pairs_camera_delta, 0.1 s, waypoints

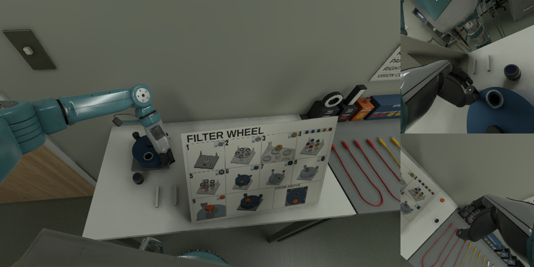R 507 -35 377, 0 61 79, -21 -77 60, 34, tips 15 22 125, 24 72 125, 6 71 125. L -128 83 634, -1 61 79, -65 -61 46, 25, tips 17 -26 124, 24 -67 126, 7 -66 125. Base. Head 10 52. Camera 619, 0 -61 -79

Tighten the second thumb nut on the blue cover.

R: position x=+0 y=+0 z=+0 rotation rx=+0.0 ry=+0.1 rz=+0.2 thumb thumb_x=+0 thumb_y=+0 thumb_z=+0 index index_x=+0 index_y=+0 index_z=+0 middle middle_x=+0 middle_y=+0 middle_z=+0 | L: position x=+0 y=-1 z=+0 rotation rx=+0.0 ry=-22.9 rz=-29.9 grip=+3 thumb thumb_x=-1 thumb_y=+1 thumb_z=+0 index index_x=+0 index_y=-1 index_z=+0 middle middle_x=+0 middle_y=-3 middle_z=+0 | base forward=+0 left=+0 turn_left=+0.0 | head pan=-0.3 tilt=+0.1
